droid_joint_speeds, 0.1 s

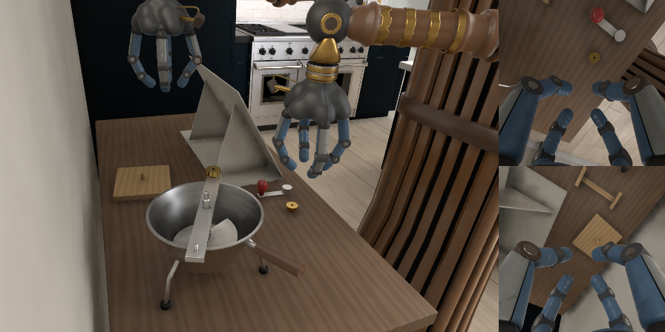R joints 1 12 7 93 -1 -105 11, 620 -303 278, 0 0 -100, 95 -32 0, 50, tips 0 -35 179, 34 0 179, 0 35 179, -34 0 179. L joints -3 -8 -30 98 -4 -91 102, 401 -6 162, 0 0 -100, -35 -94 0, 49, tips 0 35 179, 34 0 179, 0 -34 179, -34 0 179. Torso joints 801. Camera 841 540 508, -42 -78 -47, -89 45 6

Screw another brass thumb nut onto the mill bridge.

[0.00, 0.00, 0.00, 0.00, 0.00, 0.00, 0.00, 0.74, 0.000, 0.000, 0.000, 0.000, 0.000, 0.000, 0.000, 0.000, 0.000, 0.000, 0.000, 0.000, -0.01, 0.08, -0.17, -0.18, 0.01, 0.07, 0.85, 0.75, 0.000, 0.000, 0.000, 0.000, 0.000, 0.000, 0.000, 0.000, 0.000, 0.000, 0.000, 0.000, 0.000]
